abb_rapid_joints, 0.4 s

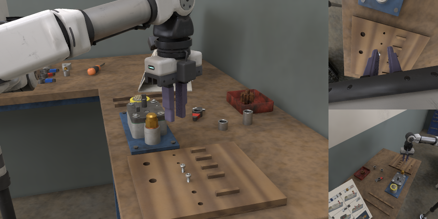R joints 94 102 -72 123 -70 98 -84, 569 -187 121, 0 1 -100, 89 45 0, 20. Torso joints 480. Base. Camera 400 -822 383, 21 91 -36, 97 -24 -3
MoveAbsJ [93.5,101.5,-72.4,123.0,-70.4,97.8,-84.3], vmax, fine, tool0;
g_MoveTo 19.7;
Set_torso [479.7];
Set_base [0.0,0.0,0.0];

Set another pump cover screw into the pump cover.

MoveAbsJ [97.2,98.8,-77.1,120.7,-76.1,96.5,-138.3], vmax, fine, tool0;
Set_torso [480.9];
Set_base [0.1,0.0,0.0];
